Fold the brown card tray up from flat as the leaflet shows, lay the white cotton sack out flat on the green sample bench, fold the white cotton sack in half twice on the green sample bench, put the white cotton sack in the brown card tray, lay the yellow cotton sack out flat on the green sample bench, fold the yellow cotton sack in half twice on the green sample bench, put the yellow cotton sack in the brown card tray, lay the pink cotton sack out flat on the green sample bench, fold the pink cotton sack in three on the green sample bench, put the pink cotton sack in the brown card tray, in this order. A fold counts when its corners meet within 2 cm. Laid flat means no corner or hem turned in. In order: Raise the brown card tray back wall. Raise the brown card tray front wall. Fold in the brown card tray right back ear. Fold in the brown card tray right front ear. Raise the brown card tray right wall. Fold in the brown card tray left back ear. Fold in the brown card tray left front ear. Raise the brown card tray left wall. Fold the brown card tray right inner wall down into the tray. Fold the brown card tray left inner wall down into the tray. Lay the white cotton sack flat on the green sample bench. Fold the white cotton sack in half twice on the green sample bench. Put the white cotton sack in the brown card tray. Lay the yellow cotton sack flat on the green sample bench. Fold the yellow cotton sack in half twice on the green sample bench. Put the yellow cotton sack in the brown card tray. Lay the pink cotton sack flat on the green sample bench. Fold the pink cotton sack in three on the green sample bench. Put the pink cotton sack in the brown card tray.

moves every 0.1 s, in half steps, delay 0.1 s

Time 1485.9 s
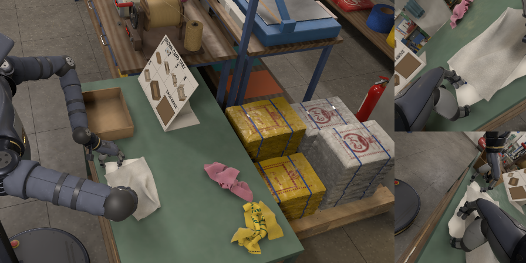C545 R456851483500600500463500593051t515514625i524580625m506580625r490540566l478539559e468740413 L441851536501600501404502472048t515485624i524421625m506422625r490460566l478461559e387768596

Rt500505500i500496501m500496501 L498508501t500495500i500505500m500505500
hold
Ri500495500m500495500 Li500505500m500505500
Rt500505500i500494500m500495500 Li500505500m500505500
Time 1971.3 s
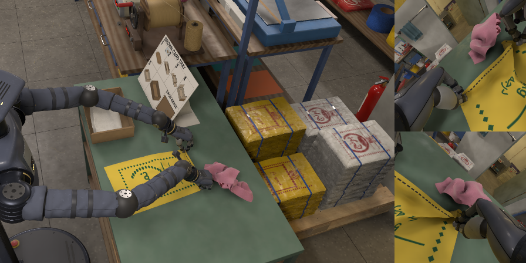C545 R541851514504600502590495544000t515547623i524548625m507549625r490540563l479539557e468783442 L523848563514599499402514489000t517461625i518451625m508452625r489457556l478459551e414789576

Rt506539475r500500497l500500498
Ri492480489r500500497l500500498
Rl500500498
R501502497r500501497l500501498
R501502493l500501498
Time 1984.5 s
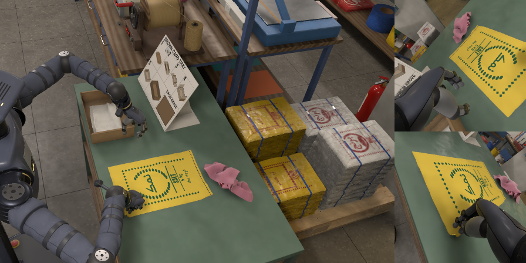C545 R467849478494599491555511583000t515562616i523546623m505539618r490542558l479541553e457777384 L463814551479597492403478490042t515482624i524425626m506424625r490460566l479461559e387769605

R494504483i496488494
R495502485
R494504488
R495504489t505521486i494482491m499492495r500501499
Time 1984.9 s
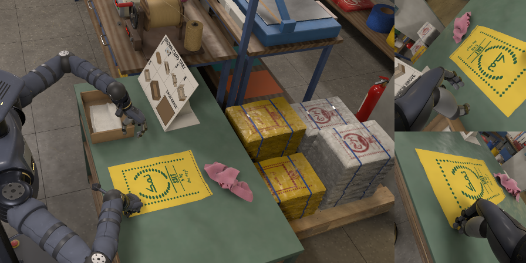C545 R466850474494599491555511583000t515562616i523546623m505539618r490542557l478541552e455777381 L463814551479597492403478490042t515482624i524425626m506424625r490460566l479461559e387769605

R496504493
R497504495l500501499
Rt505521485
hold
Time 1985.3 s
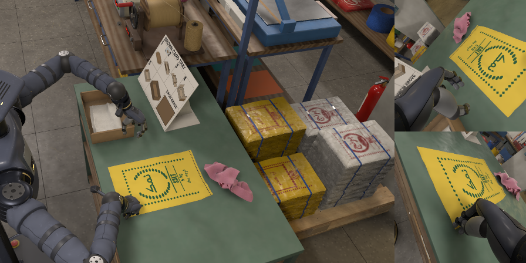C545 R465851473495599491555510583000t515563617i524547625m505538619r490543556l478541551e454777379 L463814551479597492403478490042t515482624i524425626m506424625r490460566l479461559e387769605

hold
R499502498
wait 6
R500484500t505520486i493481490m499494496
R504464500500502500500t503503497i497495497m501507502r500499502l501499502
R520452499500510500500t500471507i501515501m501524506r500499504l501499503
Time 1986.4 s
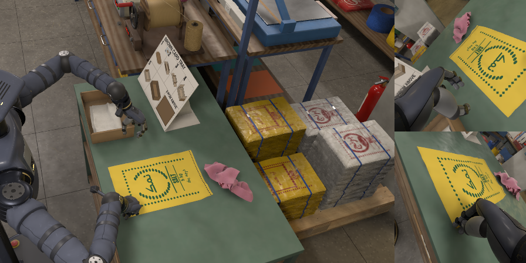C545 R465850473494599491555511583000t515563617i524547625m505538619r490543556l478542551e454776379 L463814551479597492403478490042t515482624i524425626m506424625r490460566l479461559e387769605

R535450498500520500500t500455509i500533501m501542507r500498505l501498507
R548456498500528500500t499449509r500499504l501498506
R555462499500532500500i501530503
R557466498500532500500i501528504m501529509r500500502l500500502e511480512
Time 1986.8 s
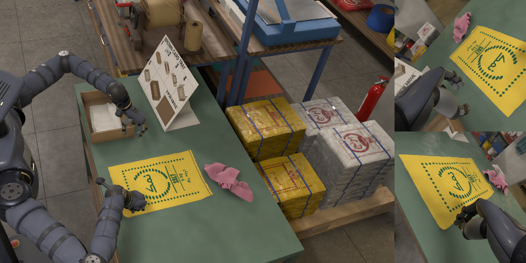C545 R472840472493599492566510574000t517559614i523553622m505551616r490541561l479540557e453773378 L462814551479597492403478490042t515482624i524425626m506424625r490460566l479461559e387769605

R555466499500530500500i499510500m501509501r500500502l500500501 Le501498502
R545472500500526500500r500500502l500500501
R533480499500518500500t500498500m500502500r500500502
R515490499500510500500
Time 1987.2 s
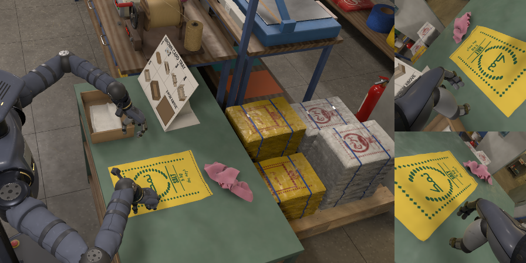C545 R483833472491599494581510558055t515512624i524582626m506582626r490541564l479539559e455769381 L463814551479597492403478490042t515482624i524425626m506424625r490460566l479461559e387769605

R504496500
Rr500499501
hold
R501502502 L502502499t500504500i500496500m500496500
R513506512501500497500 L513516495503496496500t500507500i500493500m500493500
